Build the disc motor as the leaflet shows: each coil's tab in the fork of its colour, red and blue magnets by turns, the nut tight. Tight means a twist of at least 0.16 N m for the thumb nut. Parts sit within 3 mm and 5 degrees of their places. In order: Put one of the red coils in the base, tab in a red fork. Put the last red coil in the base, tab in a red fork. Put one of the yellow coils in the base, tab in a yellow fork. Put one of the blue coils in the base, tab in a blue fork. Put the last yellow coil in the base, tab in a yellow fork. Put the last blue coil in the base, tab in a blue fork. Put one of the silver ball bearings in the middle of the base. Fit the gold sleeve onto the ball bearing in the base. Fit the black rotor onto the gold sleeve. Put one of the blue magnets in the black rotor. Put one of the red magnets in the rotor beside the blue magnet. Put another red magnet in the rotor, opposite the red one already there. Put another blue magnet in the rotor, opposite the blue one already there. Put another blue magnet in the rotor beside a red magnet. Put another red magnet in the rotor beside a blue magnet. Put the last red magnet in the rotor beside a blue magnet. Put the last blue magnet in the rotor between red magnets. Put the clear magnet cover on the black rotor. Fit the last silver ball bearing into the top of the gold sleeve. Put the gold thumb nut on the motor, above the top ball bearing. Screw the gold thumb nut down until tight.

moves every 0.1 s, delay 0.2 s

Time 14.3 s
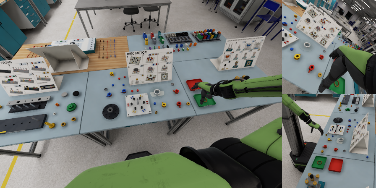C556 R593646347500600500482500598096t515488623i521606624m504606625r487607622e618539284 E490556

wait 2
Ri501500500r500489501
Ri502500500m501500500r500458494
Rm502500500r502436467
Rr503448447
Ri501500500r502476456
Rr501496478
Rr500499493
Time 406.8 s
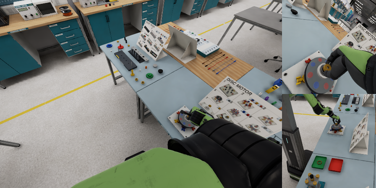C556 R589682326500600499568501573019t515528624i523563625m506562625r490542556e607599250 E478556

R500500500500519499500
R499499500500519499500
R500500501500519499500
R500500501501519499500
R500499500501519499500
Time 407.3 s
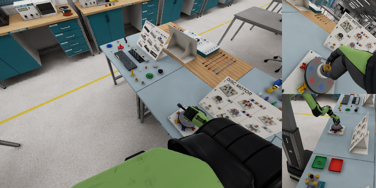C556 R589682326500600500590500544019t515528624i523563625m506562625r490542556e599608252 E478556

R500500500500519499500
R500500500500519499500
R500499500501519498500i499491497m500492497r499501500
R500499501501519498500
R500499501500519497500
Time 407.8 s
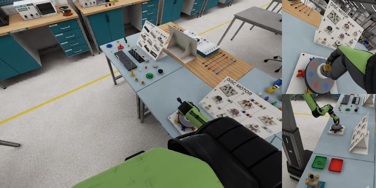C556 R589682326502600501600498510019t515528624i523563625m506562625r490542556e592615257 E478556

R500500500500519497500
R500500500501515498500t502511497i499496498m500496498
R500499500500508499500t500499500i499500500m500499500
Rt500498500i500501500m500501500
R501500500500500500500t500497500i500502500m500502500
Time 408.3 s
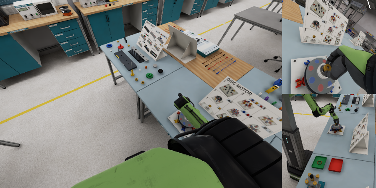C556 R589682326507600500597494478020t514528624i524564625m506563625r489543556e586618263 E478556

Rt501497500i500503500m500504500
Rt501493500i500508500m500509500r500499502
Rt501492500i500508500m500509500r501498506
Rt501495501r501497507
Ri500503500r500498506
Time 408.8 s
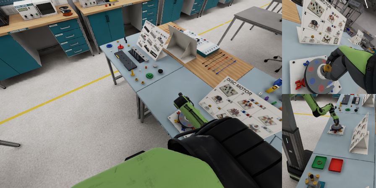C556 R590682326507600500597493477033t514522624i524570625m506570625r489543557e586618263 E478556

Rt500501500r500499504
R500499500500495501500t500501500m501500500r500500503
R500499500500488502500
R500499500499483503500
R501500500499481503500
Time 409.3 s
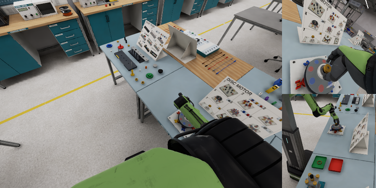C556 R590682326506600500598494480040t515519624i524574625m506574625r490540565e586618262 E478556

R501500500499481502500
R500500500500481502500
R499500500500481502500
R499500499499481502500
R500500500500480501500
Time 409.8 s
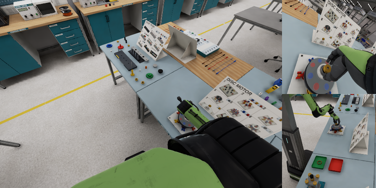C556 R590682326502600500598498518040t515519624i524574625m507574625r490540566e595612255 E478556

R500500500500481501500
R500500500500481501500
R500501500500481501500
R499500500500481501500
R499500500499481500500
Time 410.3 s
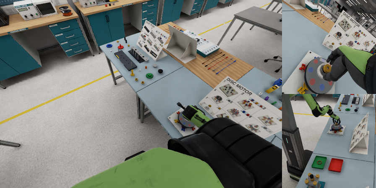C556 R589682326500600500585500552040t515519624i524574625m507574625r490540566e603604251 E478556

R500500500499481500500
R500500500500481501500
R500500500500481501500
R500500500500481500500
R499500500500481500500
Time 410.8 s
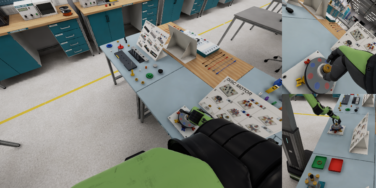C556 R589682326500600499561501579040t515519624i524574625m507574625r490540566e610595251 E478556

R499500500500481500500
R500500500500481500500
R500500500500481500500
R500500499500481500500
R500500499500481501500
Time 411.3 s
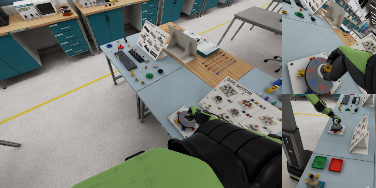C556 R589682326500600498532502595040t515519624i524574625m507574625r490540566e614588253 E478556

R500500500501481501500
R500500500501481500500
R500500500501481500500
R500499500502481500500
R500500500503481500500
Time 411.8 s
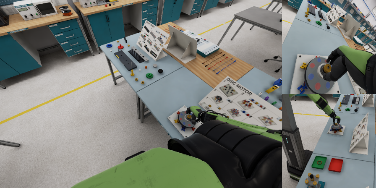C556 R589682325500600499493501600040t515519624i524574625m507574625r490540566e618580257 E478556

R500500499504481500500
R500500499504486500500
R500500499502494500500
hold
R499500500500500500500
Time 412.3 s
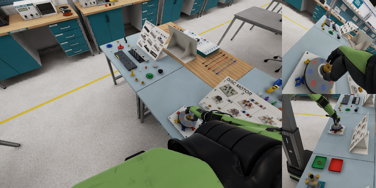C556 R589682325500600505463496593040t515519624i524574625m507574625r490540566e618579258 E478556

hold
R500499500
hold
hold
Rt500505500i500495500m500495500
hold
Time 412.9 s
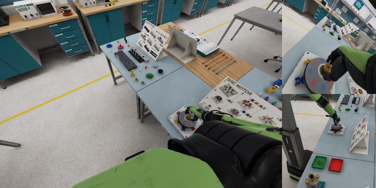C556 R589682325500600505462496593040t515519624i524574625m507574625r490540566e618579258 E478556

Rt500505500i500495500m500495500
Rt500505500i500495500m500495500
Rt500504500i500495500m500495500
Rt500504500i500495500m500495500
Rt500499500i500495500m500495500
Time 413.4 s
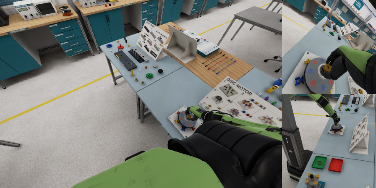C556 R589682325500600505463496593025t515526625i524566625m507566625r490540566e618579258 E478556

Rt500499500i500495500m500495500
R500500500499504500500t500506499i500498499m500498499
R500500500497512500500t501515496i499495498m499496497r500500498
R500500499496518500500t502523493i498492497m499493496r500500497
R500500500497519500500t503523493i498490497m499491496
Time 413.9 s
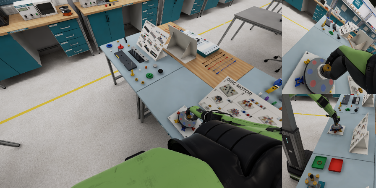C556 R589682325500600502470498595021t515527625i524563625m507563625r490540566e618579258 E478556

R500500501498519500500m500490496r500500497
R500499501498519500500i498489496r500500497
R500499500499519499500
R500499500499519499500r500500497
R500499500500520500500
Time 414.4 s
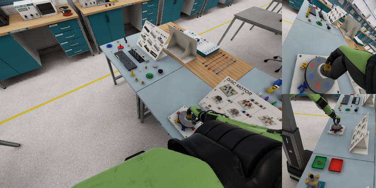C556 R589682325500600498506502600019t515528624i524563625m507563625r490540561e617583255 E478556

R499499500500519500500i498490497m499491497r500501497
R499500500500519500500
R499500500500519500500
R499499500500519500500r500501499
R499500500500519500500
